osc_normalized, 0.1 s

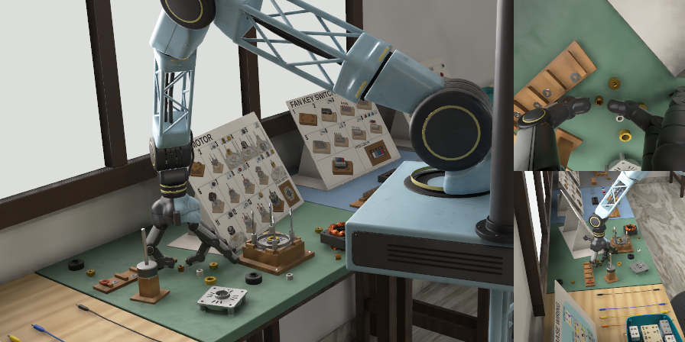R 710 -138 816, 0 0 -100, -83 -56 0, 25, tips 0 -25 158, 30 124 158, 0 23 160, -30 124 157. Base. Camera -184 1257 1524, 42 -86 -29, -90 -42 -6

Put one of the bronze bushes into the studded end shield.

[-0.002, -0.001, -0.004, 0.000, 0.000, 0.000, 0.67, 0.000, 0.000, 0.000, 0.000, 0.000, 0.000, 0.000, 0.000, 0.000, 0.000, 0.000, 0.000, 0.000, 0.000, 0.000]
